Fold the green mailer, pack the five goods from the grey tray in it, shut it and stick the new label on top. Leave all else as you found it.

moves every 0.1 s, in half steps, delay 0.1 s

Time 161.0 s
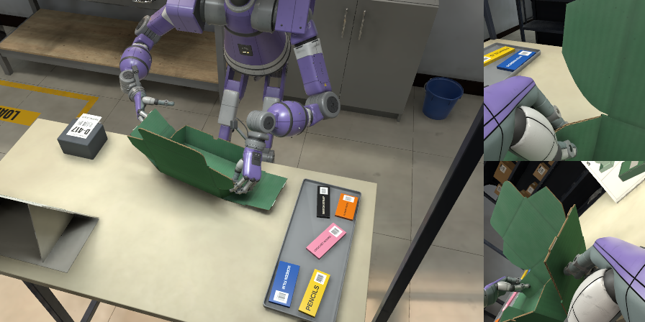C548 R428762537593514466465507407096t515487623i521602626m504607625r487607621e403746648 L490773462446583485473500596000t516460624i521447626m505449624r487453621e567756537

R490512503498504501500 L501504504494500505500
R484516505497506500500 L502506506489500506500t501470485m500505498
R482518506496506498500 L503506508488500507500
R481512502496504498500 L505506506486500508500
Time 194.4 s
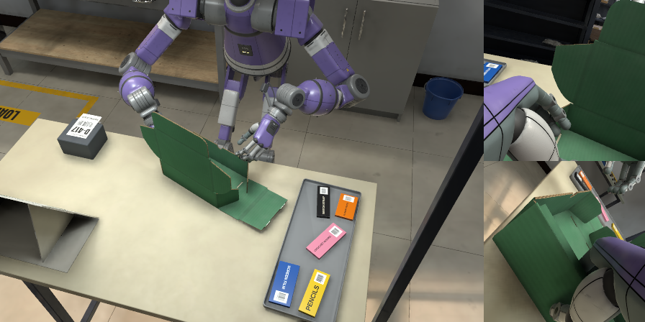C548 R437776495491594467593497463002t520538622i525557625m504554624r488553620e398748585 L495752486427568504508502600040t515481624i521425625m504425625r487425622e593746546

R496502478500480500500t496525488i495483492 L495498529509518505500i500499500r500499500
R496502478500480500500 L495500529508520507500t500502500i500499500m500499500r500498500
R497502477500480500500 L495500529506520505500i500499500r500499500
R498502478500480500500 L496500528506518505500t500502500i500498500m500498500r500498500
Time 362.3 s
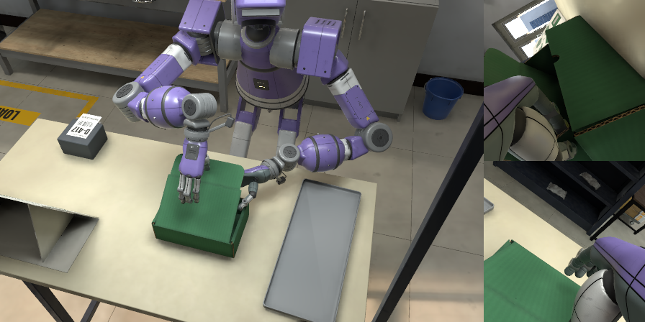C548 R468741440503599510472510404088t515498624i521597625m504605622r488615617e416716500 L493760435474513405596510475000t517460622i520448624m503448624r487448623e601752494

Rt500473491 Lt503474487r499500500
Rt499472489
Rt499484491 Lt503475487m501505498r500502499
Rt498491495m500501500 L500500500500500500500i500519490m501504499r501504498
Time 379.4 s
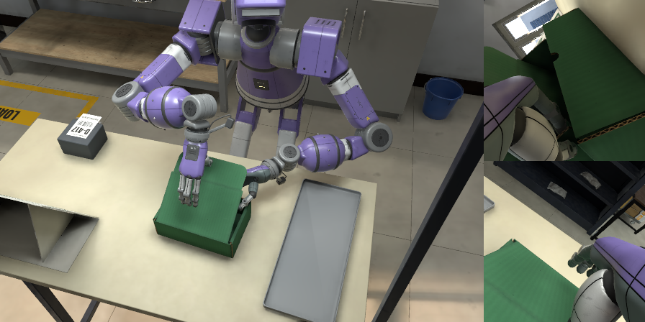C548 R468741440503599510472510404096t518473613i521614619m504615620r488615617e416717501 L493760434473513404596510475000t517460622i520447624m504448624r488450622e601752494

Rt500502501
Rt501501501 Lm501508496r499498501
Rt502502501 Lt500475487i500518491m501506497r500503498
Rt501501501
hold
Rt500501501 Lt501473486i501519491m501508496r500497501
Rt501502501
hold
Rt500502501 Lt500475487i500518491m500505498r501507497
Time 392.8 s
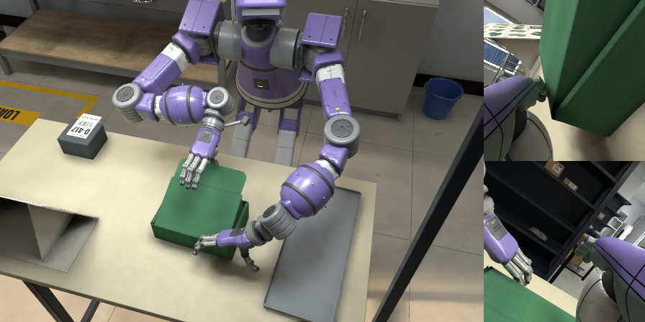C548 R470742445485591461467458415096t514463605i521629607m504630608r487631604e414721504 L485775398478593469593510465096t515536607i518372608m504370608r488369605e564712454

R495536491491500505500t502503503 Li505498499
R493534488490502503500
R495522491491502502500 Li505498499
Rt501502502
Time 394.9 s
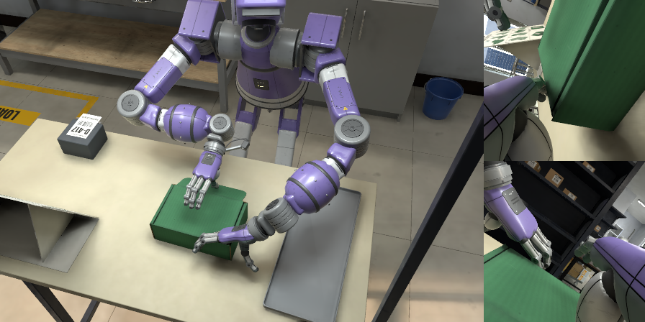C548 R470760441482584449472446420096t515463605i521629607m504630608r487631604e414732510 L484774397473585455592510463096t515536607i520371608m504370608r488369605e570713455

Rt501502503 Li504500500
hold
Li504499499
Li505499499
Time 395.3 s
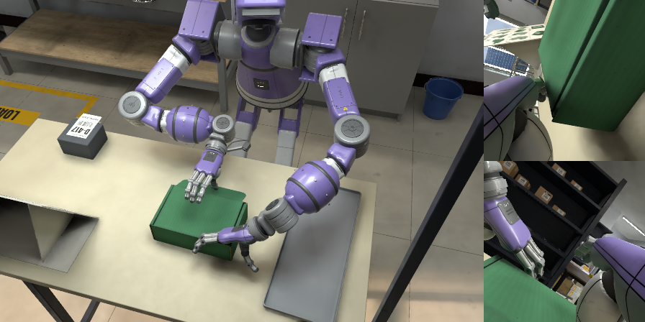C548 R470758441479579442475438426096t515463606i521629607m504630608r487631604e414733510 L484774397473585455593510463096t515536607i519372608m504370608r488369605e570713455

R496502495493500501500
R498504494485500504500t501503502 Li505499499
R497506492478498507500 Li505498499
R495504494470498510500
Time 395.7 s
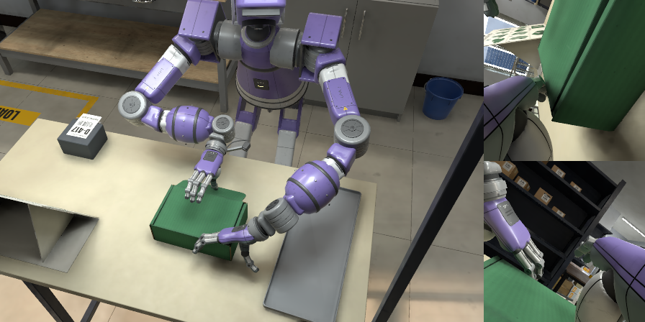C548 R470758441479577440475436427096t515463605i521629607m504630608r487631604e414733511 L484774397473585455593510464096t515536607i520372608m504370608r488369605e570713455

R495498496467500510500 Li505498499
R498494497472502509500e506510501
R498492497473500508500e506504498 Li506499500
R498486497478500507500
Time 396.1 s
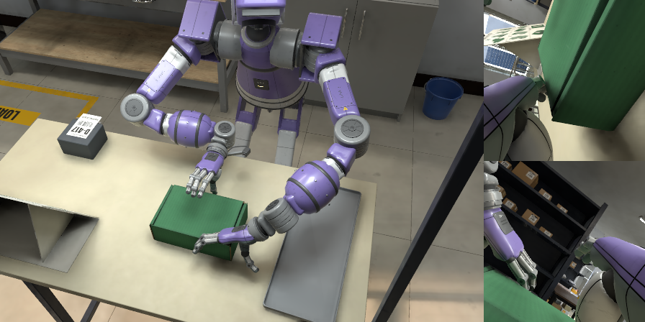C548 R470758440476564428480424439096t516463605i521629607m504630608r487631604e414736512 L484774397473585455593510464096t515536607i520371607m504370608r488369605e570713455

R498480497479500506500t500503503
R498474494484500505500
R497474492485502504500 Li506499499
R497480492
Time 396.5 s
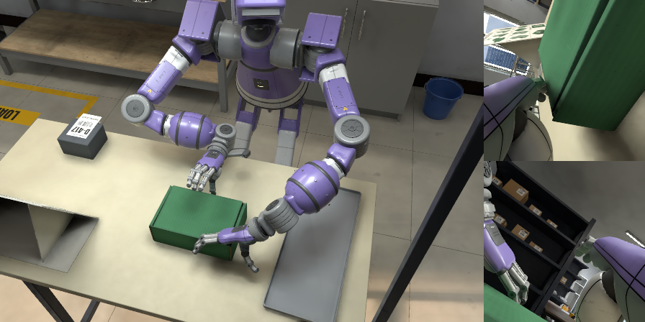C548 R470754440474554420484416448096t515463605i521629607m504630608r487631604e415736512 L484773396473585455593510464096t515536607i521370608m504370608r488369605e570713455

hold
hold
Rt501503503
R498498494494500502500
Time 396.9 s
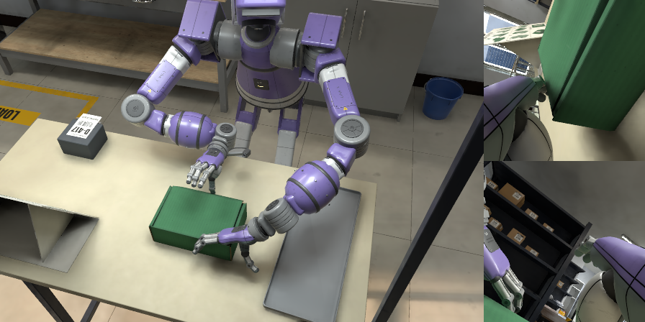C548 R470752440473553420483415450096t514463605i521629607m504630608r487631604e415736512 L484773396473585455593510464096t515536607i521371607m504370608r488369605e570713455

R507504499494498502500
R515512503491496502500
R521518504491496502500t502503503
R520522500491498502500e521516491 Li506498499
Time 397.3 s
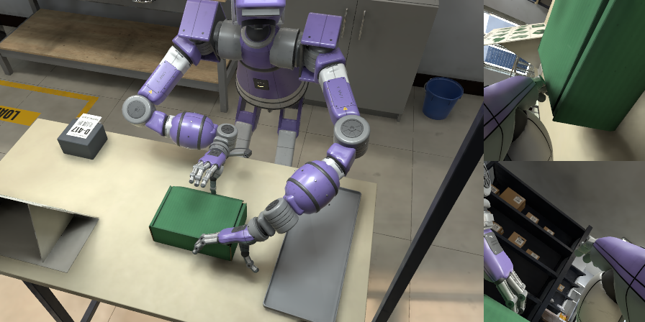C548 R472753441474550418486414452096t509465607i521629607m504630608r487631604e416737512 L484773396473585455593510464096t515536607i521371607m504370608r488369605e570713455

R515524493490500503500t508501501e523514490
R509520485487502503500t510500501
R504522482486502501500t513499501
R498522478484500502500t516499501
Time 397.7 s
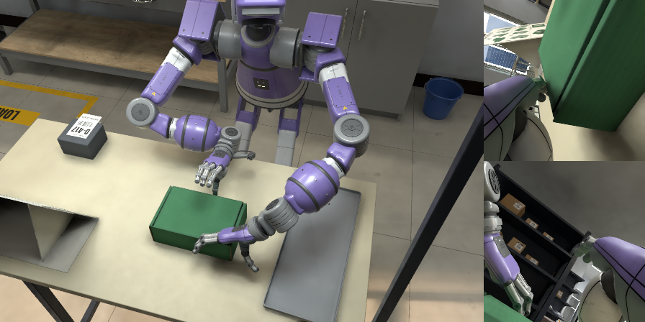C548 R475754441474548416487412454096t504466606i521629607m504630608r487631604e418738510 L484773397474585454593510464096t515536607i521371608m504370608r488369605e570713455

R496522478t519498501 Li507498498
Rt521499501
Rt523499501
Rt525499501 Li507497497
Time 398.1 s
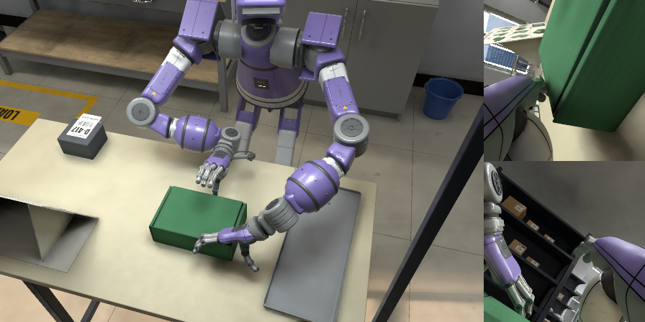C548 R475754440474547416489412454096t504464605i521629607m504630608r487631604e418738510 L485773397474585454593510465096t515536607i521371608m504370608r488369605e570713455

R493520485t526499500
R486508495489504496500t527499500
R482496506495504494500t527500499 Li507496497
R489490509502504493500t520500499
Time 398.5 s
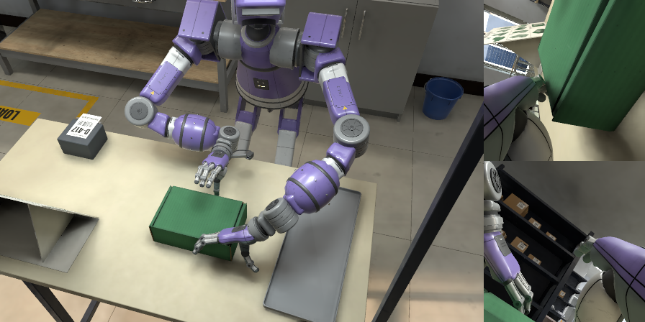C548 R473755441474550417488413452096t520462605i521629607m504630608r487631604e417738511 L485774396474585455593510465096t515536607i521371607m504370608r488369605e570713455

R501488512511504491500t512502499e498494497
R509484511520502490500t505502500e501490489 Li505499500
R512478509525502490500t500501501e503486485
R510474503528502491500t495500500e503484485 Li502501502
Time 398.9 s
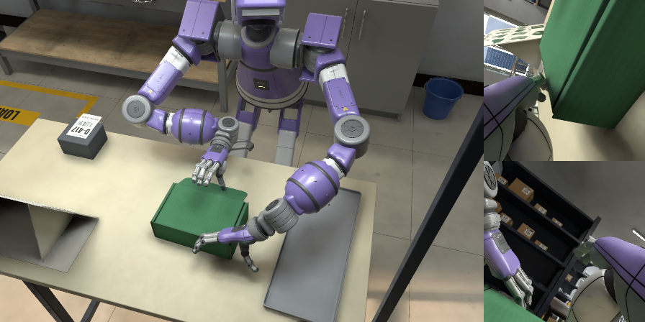C548 R474752444477561424482421442096t534464605i521629607m504630608r487631604e415736511 L484774397473585455593510463096t515536607i525367605m504370608r488369605e570713455

R509474498527500492500t488499501e503480485 Li501502502
R506472495519500492500t487499501e502480483 L500502500i500503502
R504470495514500495500t490500501 Li500503502
R502480496509500498500t492500500 Li499503502
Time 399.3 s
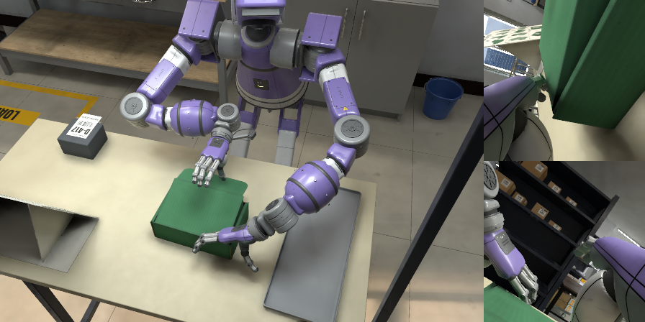C548 R475747444480574436478433429096t522463606i521629607m504630608r487631604e416732508 L484774397473585455592510463096t515536607i524369606m504370608r488369605e570713455

R500492497
Li499502502
hold
R500502500502500499500
R502508503514506495500 Li500501501
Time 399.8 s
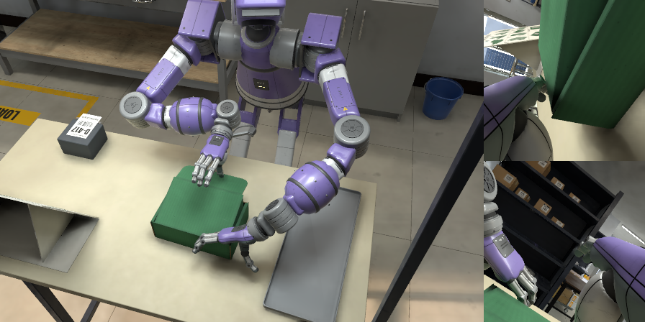C548 R475746444480576438478435427096t516464606i521629607m504630608r487631604e416731506 L484774397473585455592509463096t515536607i522371608m504370608r488369605e570713455

R506516508525510490500
R510522510530508490500
R510524510530502490500
R509526511528500491500e508504497 Li499500500
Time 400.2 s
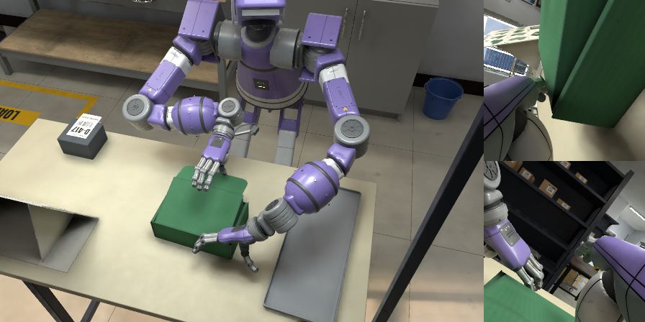C548 R477749445482585450471447420096t516464606i521629607m504630608r487631604e419732505 L484774397473585455592509463096t515536607i522371608m504370608r488369605e570713455

R507524509518500494500e506504498 Li499500499
R507510509498500501500e504504499
R505496509481500508500e503504500 Li500499499
R503486508469500512500e503502500
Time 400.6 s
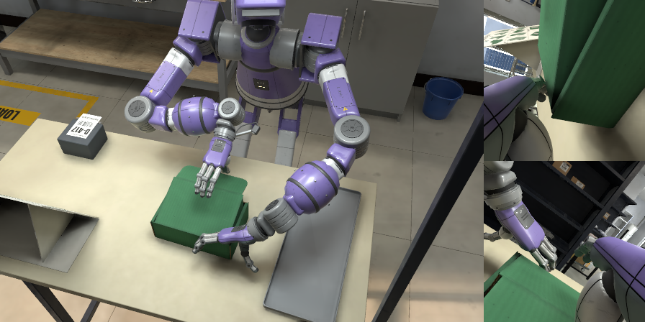C548 R478753448485591461469458415096t516464606i521629607m504630608r487631604e420733505 L484774397473585455592509463096t515536607i521371608m504370608r488369605e570713455

R501486504466500511500e503502500
R500486500466500511500
R499486496466500511500e501514507
R497488490469500512500e502522516
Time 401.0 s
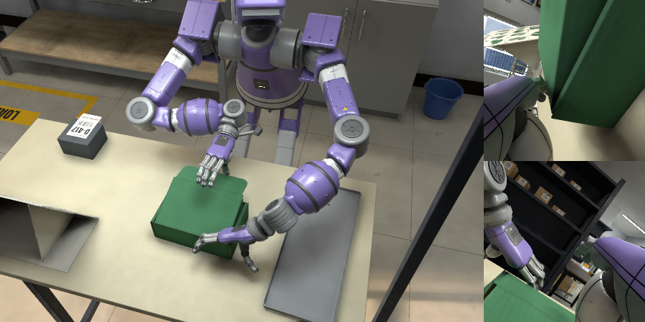C548 R479750448479578441473437427096t516463606i521629607m504630608r487631604e421734505 L484774397473585455592509463096t515536607i520370607m504370608r488369605e570713455

R495492486473500511500e502526519
R493496488482500506500e500516513 Li502500500
R497500492t499501501e499508506
Li504499499
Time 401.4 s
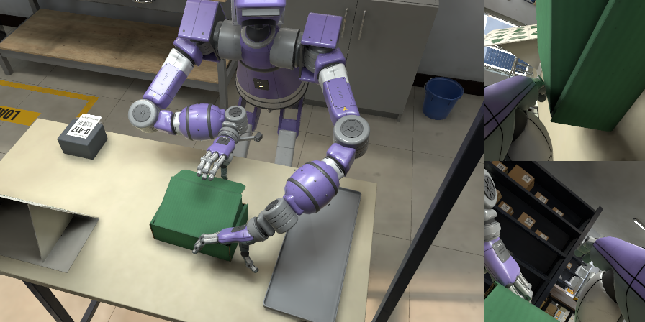C548 R478747446474564428478423440096t515463606i521629607m504630608r487631604e421738508 L484774397473585454593509463096t515536607i519371608m504370608r488369605e570713455

hold
R498500494498500501500 Li504498499
R496498488492500503500t500501501 Li504498499
R492496481488500504500e499508508 Li505498499
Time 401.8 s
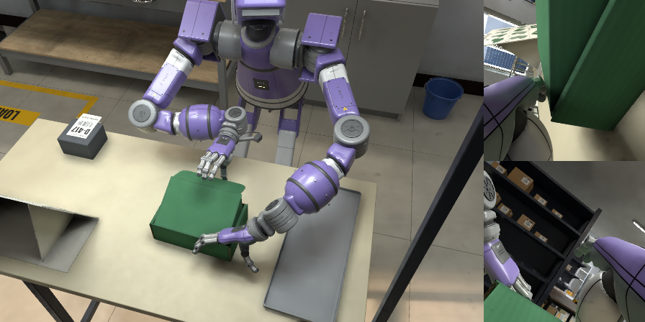C548 R478747446474564427479423440096t515463606i521629607m504630608r487631604e421738508 L484774396474585454593509463096t515536607i520371607m504370608r488369605e570713455

R490496475486500505500e499512511
R490498470485500507500e499510511
R488498469484500505500
R488500469484500505500
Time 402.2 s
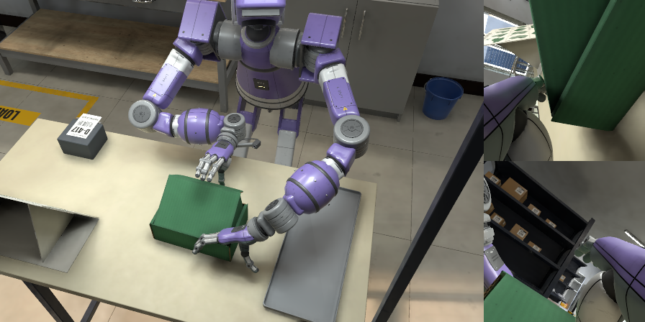C548 R476746441472556422482417447096t515463606i521629607m504630608r487631604e421740509 L484774396474585454593509464096t515536607i521371607m504370608r488369605e570713455

R489502473486500505500
R489500476488500504500
R492500481491500502500
R493500485494502502500
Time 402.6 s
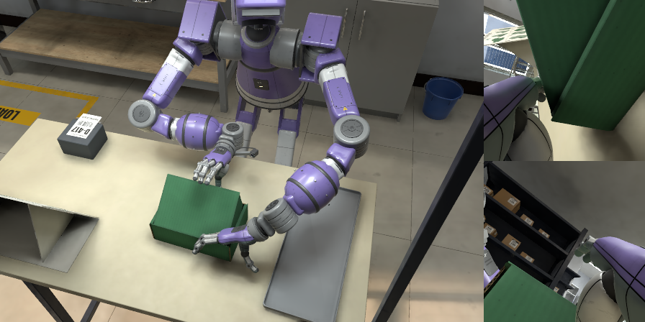C548 R475745436471548418484413454096t515463606i521629607m504630608r487631604e420740510 L484774396474585455593509464096t515536607i521370607m504370608r488369605e570713455

hold
R496500495497500500500t501502502
hold
hold
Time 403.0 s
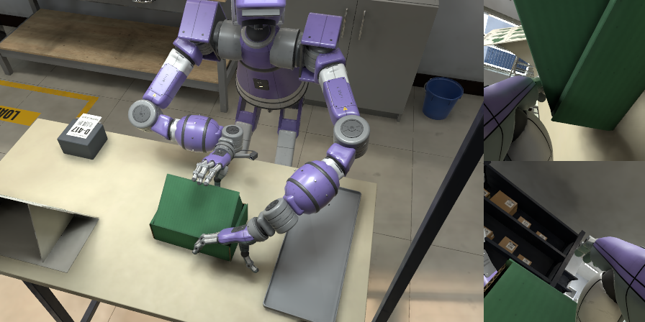C548 R474745435471547417484412456096t515464606i521629607m504630608r487631604e420740509 L484774396474585455593509464096t515536607i521370607m504370608r488369605e570713455

L504482515
L508464524
R499500498 L513456533
L517462538e541458504
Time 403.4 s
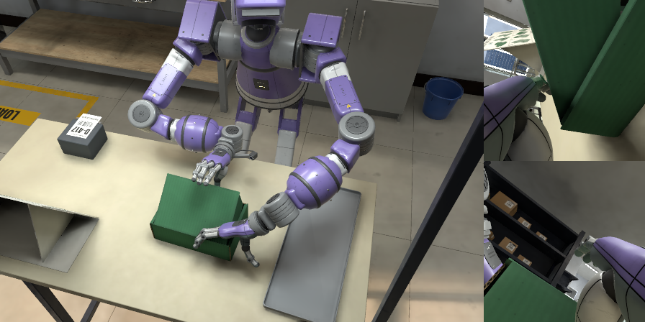C548 R474745435471547417484412456096t515464606i521629607m504630608r487631604e420740510 L485769399474585454593509463096t515536607i523370607m504370608r488369605e573710455

L517462548
L520456555i502500500
L521458557498502501500i501500500
L520464552496502501500
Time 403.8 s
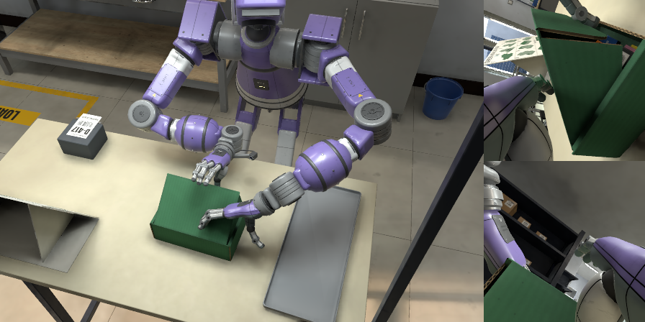C548 R474745435471547417484412456096t515464606i521629607m504630608r487631604e420740510 L489760409473585454592509463096t515536607i523370607m504370608r488369605e582701457

Rt500502501 L515482542494502502500
L509498528490502503500i501500501e520476510
L505510516487500503500
L503514513485502504500
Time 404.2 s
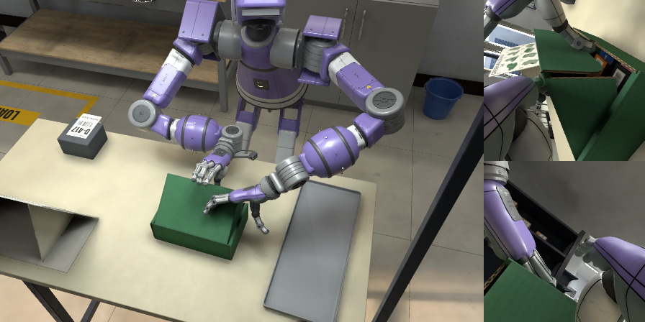C548 R474746434470547417484412456096t515463605i521629607m504630608r487631604e420740510 L492757416471580448592509463096t515536607i519370607m504370608r488369605e590693460

L503518510487502503500i505501500
L503518510487502503500e501490502
Li506500500e500496500
Rt500503503 Li507500501
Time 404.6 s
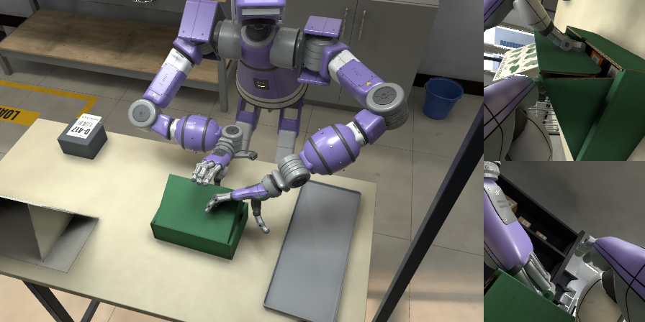C548 R474746435470547417484412456096t515463605i521629607m504630608r487631604e420740510 L492758418469575442592509462096t515536607i518371607m504370608r488369605e590691460

hold
Li508501500
hold
L500506503i508500500
L501510504
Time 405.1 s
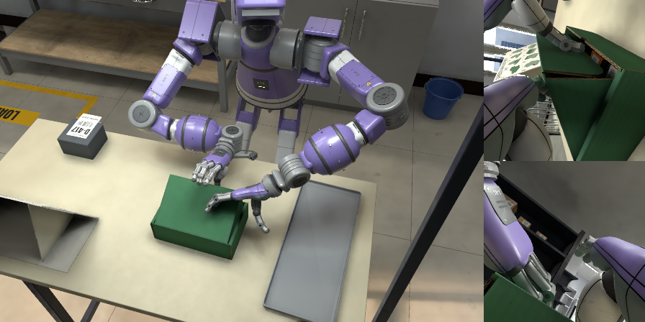C548 R474746435470547417484412456096t515463606i521629607m504630608r487631604e420740510 L492758418469575441592509463096t515536607i520371607m504370608r488369605e591691460

R500500500t499503503 L502514506
R501500502 L502516509
R501498504t499503502e501502502 L502516509i508501501e503514500
R502496509498500501500e500498497 L501514507502504496500e504520499
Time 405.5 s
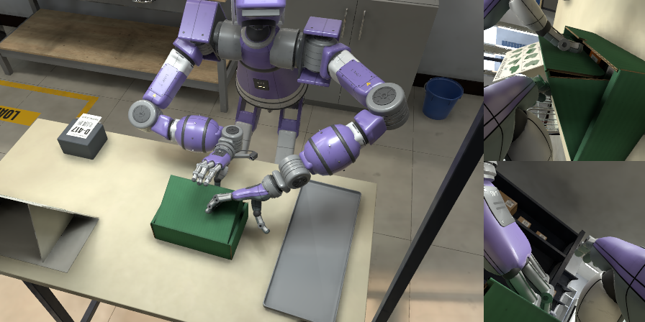C548 R474746435470547417484412456096t515464606i521629607m504630608r487631604e420740510 L492760418469575442592510463096t515536607i520370607m504370608r488369605e590691460

R505494516e502498499 L502516506505504494500e502518499
R510490525 L501516504511504491500i509500501e499518498
R511486534e506514511 L502516506515502491500e499524498
R513490533t500501501e507522515 L501516504521502491500e495528496
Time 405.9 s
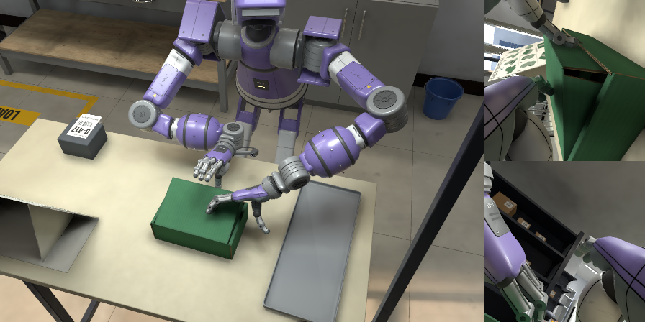C548 R475745438470546416484411456096t514465607i521629607m504630608r487631604e420740510 L493762419470578445592509463096t515536607i524370607m504370608r488369605e591694460

R508490527t501498499e507520512 L502516503524502492500
R505494514e505512506 L500518503525502490500i503501500
L501520502524502489500i502502501
Rt500499499 L498518501523502490500i501503501
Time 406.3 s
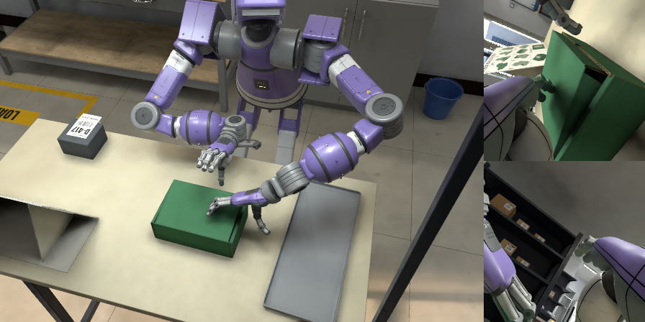C548 R477743444470546417485411456096t515464607i521629607m504630608r487631604e421744512 L493765421474589461593511464096t515536607i526369606m504370608r488369605e589700459

L500520503521502491500i500504502
L498514501512502493500i500504502
L500508500i499503502
Li500503503
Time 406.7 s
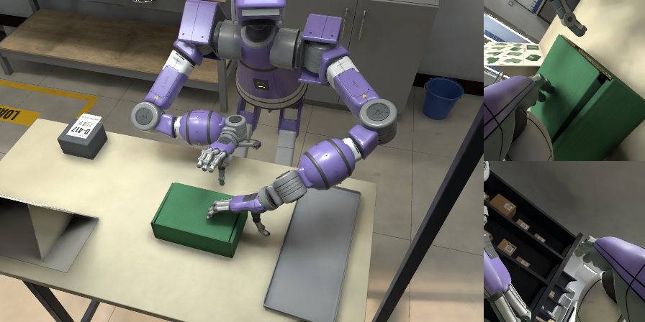C548 R477743444470546416485411456096t515464606i521629607m504630608r487631604e421744512 L493768422478594473593512464096t515536607i524369606m504370608r488369605e586703458

Li500504503
Li500504503
L500508497i500504503
L500512497
L500514497i500505504
L500512497
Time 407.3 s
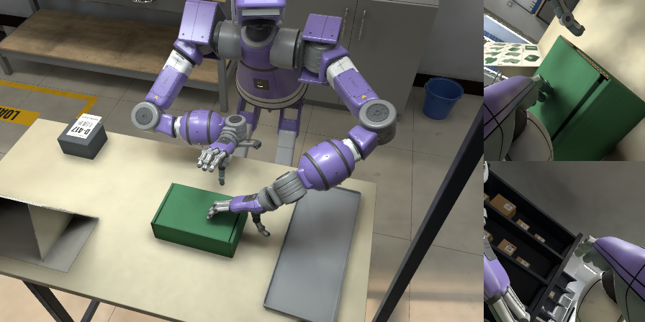C548 R477743444470546416485411457096t515464606i521629607m504630608r487631604e421744512 L493769422478594473592512464096t515536607i522370606m504370608r488369605e586703458

hold
hold
R481496508t500503503i500498503m500497503r500497503e482504522 L502496496
R458492517498498501500t500502502i500499501m500499501r500494506e460504546 L502486496
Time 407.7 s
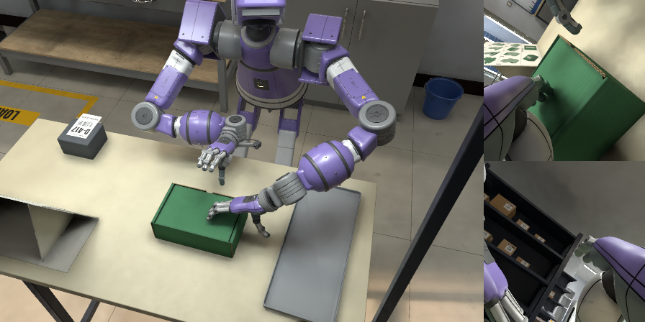C548 R477742444470546416485411457096t515464606i521629607m504630608r487631604e420744514 L493770422477594473592512464096t515536607i521370607m504370608r488369605e586704458

R432488527497496502500t500510507i499494504m500496502r500494505e435486563 L499472496i500505503
R419484532496494501500t500503503i500495504m500495504r500497502e421466571 L498464497i500502501
R413482535496494501500t500507506i500490508m500490508r500494505e416450578 L494468492502498496500i500497498
R414482536496496501500t500507506i500489508m500489509r500489508e424446582 L489476486505498496500
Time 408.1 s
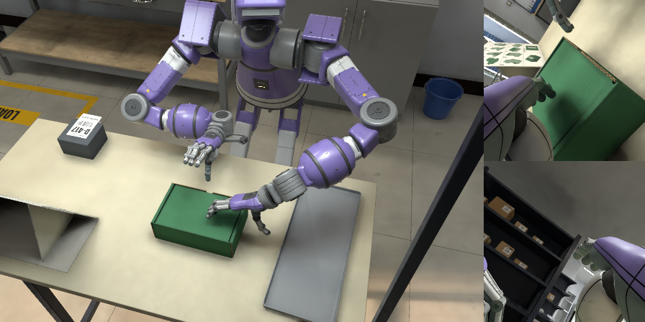C548 R465740448472544415487410458096t515470612i521625611m504626611r488625609e410741524 L493765422478594473593511464096t515536607i521375610m504370608r488369605e586701458

R422484533496498501500t500508505i500488508m500488508r500488508e437446579 L481474479508498494500
R428488531497498500500t500506503i500488507m500488507r500487508e449448578 L476468473509498493500
R432490530t500505502i500489506m500488505r500488505e456450574 L474464470511496491500i499499499
R435492530498500501500t500505503i500489504m500488503r500488503e465450573 L475468474511496491500
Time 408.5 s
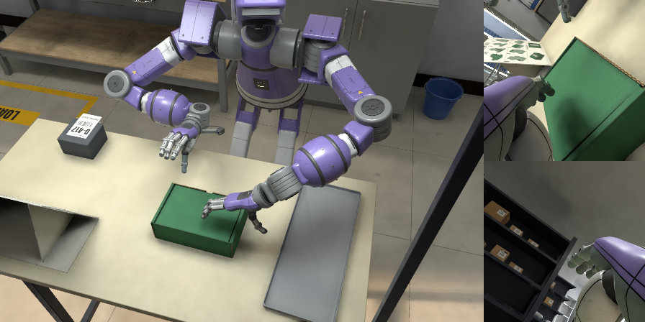C548 R449737455474542413488409460096t515478618i521611621m504612622r488612619e396730540 L490759418483596477593509466096t515536607i522371608m504370608r488369605e580698456

R438490528497500502500t500506504i500490502m500489501r500489501e473450569 L480472480508498494500
R441490528496500501500t500507504i500491501m500489501r500488500e479450567 L486480485505498496500
R454494523t500509503i500490500m500487500r500488500 L494494492
R467496516t500513502i500487500m500488500r500488500 L498496497
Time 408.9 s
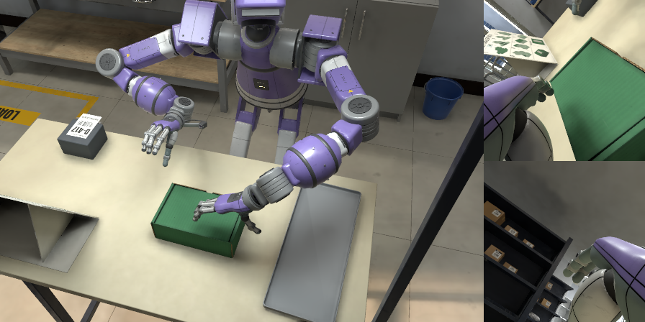C548 R436735462474540412489409461096t515485622i521597625m504597625r488596622e390720555 L486754414488598483594506468096t515536607i521370607m504370608r488369605e572695454

R482498506t500510501i500488500m500488500r500488500 L500500500
R494498502t500511500i500487500m500488500r500488500
Rt500512500i500489500m500489500r500490500
R500500500t500513500i500495500m500495500r500495500
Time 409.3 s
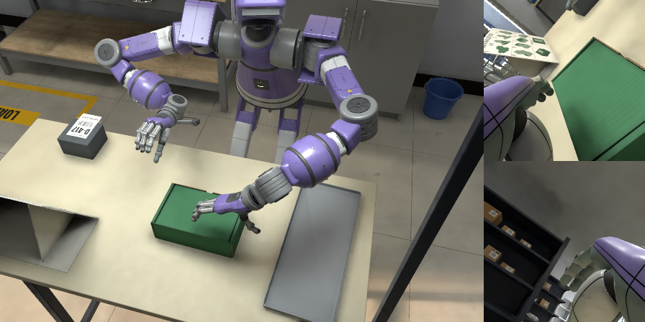C548 R431734464474540412489408462067t515499624i521582625m504581625r488581622e389716560 L486753413488598483595506468096t515536607i521370607m504370608r488369605e572695454

Rt500513500i500496500m500497500r500497500
Rt500512500
Rt500506500i500494500m500496500
Rt501516498i500489498m500494499
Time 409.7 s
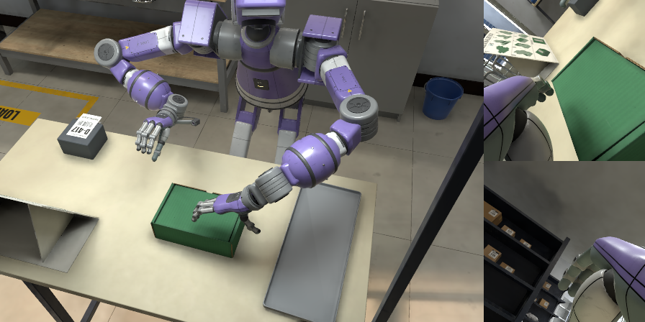C548 R431734464474540412489408462044t515515624i521574625m504575625r488575622e389716560 L486753413488598483595506468096t515536607i521370607m504370608r488369605e572695454

Rt500502500i500501500m500501500
R503500498m500502500
R506502495501498502500
R510504490502494503500m500501500
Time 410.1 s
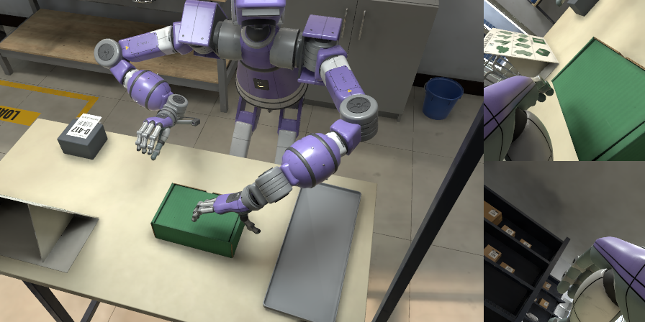C548 R432734464474540412489408462036t515522624i521572625m504573625r488575622e389716560 L486753413488598483595506468096t515536607i521370607m504370608r488369605e572695454

R515504486504492505500e502510499
R519504482504492505500e504518499
R524506482505490506500e506520498
R526506478505486506500e505520496
